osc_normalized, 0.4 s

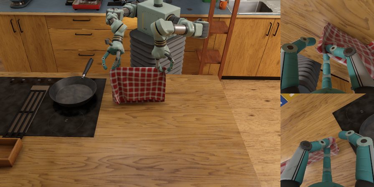R 669 276 235, 63 48 -61, -1 -78 -62, 20, tips 0 -3 143, 33 19 147, -13 6 146. L 485 465 232, -6 7 -100, 96 26 -4, 22, tips 0 5 144, 33 -19 147, -10 -8 146. Camera 1378 1223 980, -55 -57 -62, -72 69 1

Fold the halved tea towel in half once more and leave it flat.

[0.000, 0.000, 0.000, 0.000, 0.000, 0.000, 0.92, 0.000, 0.000, 0.000, 0.000, 0.000, 0.000, 0.000, 0.000, 0.000, 0.000, 0.000, 0.000, 0.000, 0.000, 0.000, 0.90, 0.000, 0.000, 0.000, 0.000, 0.000, 0.000, 0.000, 0.000, 0.000]
